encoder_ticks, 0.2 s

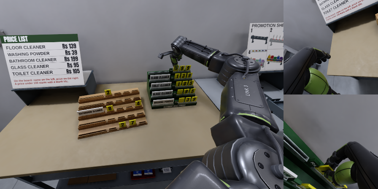R joints 104 67 -105 61 59 -62 24, 542 -666 208, -13 -37 -92, 88 -48 6, 1, tips 14 39 125, 23 55 126, 6 55 125, -10 43 56, -22 42 51. L joints 96 63 -60 115 79 -98 48, 450 275 335, 0 0 -100, -100 0 0, 96, tips 15 12 123, 21 -106 124, 4 -106 125, -13 -107 122, -28 -104 102. Torso joints 410. Base. Head -36 40. Camera 91 -51 569, 62 -45 -64, -59 -81 0
3236,2809,857,2744,2715,1339,2322,1,14,39,125,23,55,126,6,55,125,-10,43,56,-22,42,51,3146,2763,1367,3358,2945,935,2594,96,15,12,123,21,-106,124,4,-106,125,-13,-107,122,-28,-104,102,410,0,0,2048,1641,2503

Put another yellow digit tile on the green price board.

3229,2809,857,2743,2714,1345,2326,0,16,50,121,23,48,124,6,51,123,-10,44,55,-21,41,51,3146,2763,1367,3358,2945,935,2594,96,15,12,123,21,-106,124,4,-106,125,-13,-107,122,-28,-104,102,410,0,0,2048,1641,2503
